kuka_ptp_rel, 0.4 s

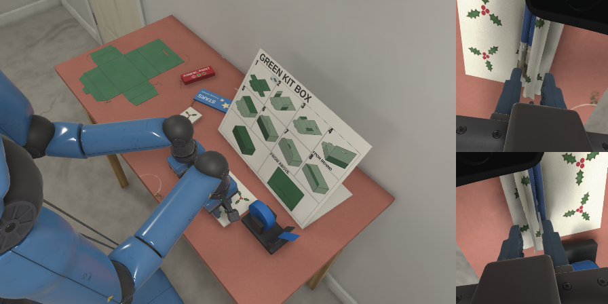R joints -19 -2 95 -2 -86 -72, 424 -103 36, 10 0 -99, 99 3 10, 28. L joints -31 2 90 -3 -87 -58, 421 27 40, 10 0 -99, -99 -2 -10, 28. Torso joints 844. Camera 164 -470 919, 36 46 -81, 79 -61 0

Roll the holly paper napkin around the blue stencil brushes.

R: PTP_REL {A1 0.01, A2 -0.01, A3 0.05, A4 0.00, A5 -0.05, A6 -0.01}
R: GRIP(20.0)
L: PTP_REL {A1 0.00, A2 0.02, A3 0.06, A4 0.00, A5 -0.08, A6 -0.01}
L: GRIP(22.3)
